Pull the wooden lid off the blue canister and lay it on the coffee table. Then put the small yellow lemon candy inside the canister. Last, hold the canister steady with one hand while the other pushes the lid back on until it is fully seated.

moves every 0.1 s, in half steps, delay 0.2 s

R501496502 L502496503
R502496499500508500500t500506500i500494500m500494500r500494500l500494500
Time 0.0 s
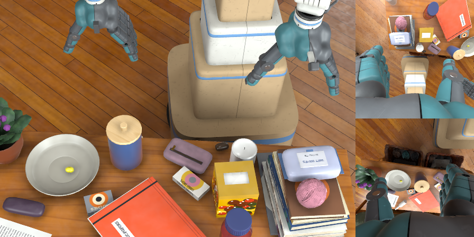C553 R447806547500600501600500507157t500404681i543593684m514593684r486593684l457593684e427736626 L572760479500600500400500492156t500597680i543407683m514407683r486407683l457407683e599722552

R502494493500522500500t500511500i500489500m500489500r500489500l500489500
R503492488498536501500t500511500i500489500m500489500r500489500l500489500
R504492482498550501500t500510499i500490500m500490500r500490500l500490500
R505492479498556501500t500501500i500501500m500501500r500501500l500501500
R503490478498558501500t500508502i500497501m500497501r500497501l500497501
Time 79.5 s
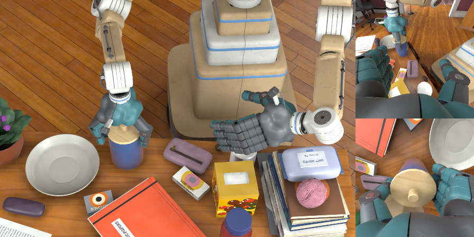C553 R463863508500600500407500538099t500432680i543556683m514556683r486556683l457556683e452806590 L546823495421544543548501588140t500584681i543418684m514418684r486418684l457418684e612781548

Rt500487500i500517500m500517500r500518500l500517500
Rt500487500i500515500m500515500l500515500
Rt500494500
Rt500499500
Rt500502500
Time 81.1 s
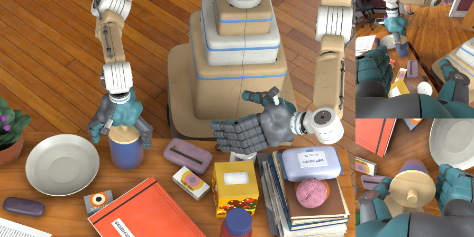C553 R463863508500600500407500537127t500422680i543575684m514575684r486575684l457575684e452806590 L546822495421544543548501588140t500584681i543418684m514418684r486418684l457418684e612781548

R502474503
R501450502
R500428503
R500414503
R502410503495500504500
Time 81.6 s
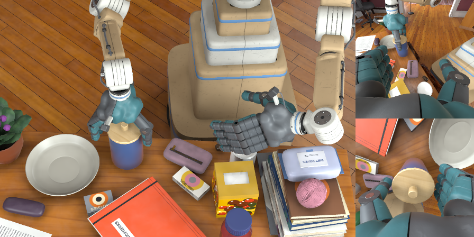C553 R463856508500600499407500538127t500422680i543575684m514575684r486575684l457575684e448802589 L546823495421544543548501588140t500584681i543418684m514418684r486418684l457418684e612781548

R502412503493500508500
R501422504492500509500
R501434502490500507500
R502450503492500506500
R502464503495500506500
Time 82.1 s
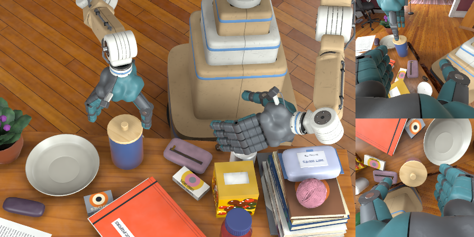C553 R463834508494600493407497538127t500422680i543575684m514575684r486575684l457575684e440794587 L546822495421544543548501588140t500584681i543418684m514418684r486418684l457418684e612781548

R500480503
hold
R501496502
hold
hold
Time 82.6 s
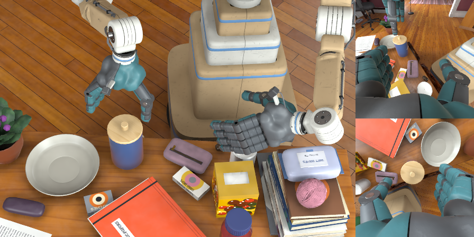C553 R463828508491599489408496538127t500422680i543575684m514575684r486575684l457575684e439792586 L546823495421544543548501588140t500584681i543418684m514418684r486418684l457418684e612781548

hold
hold
hold
hold
hold
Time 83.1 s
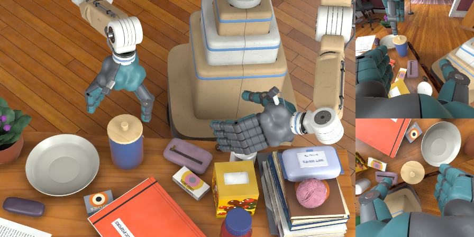C553 R463828508491599490408496538127t500422680i543575684m514575684r486575684l457575684e439793586 L546822495421544543548501588140t500584681i543418684m514418684r486418684l457418684e612781548

hold
hold
hold
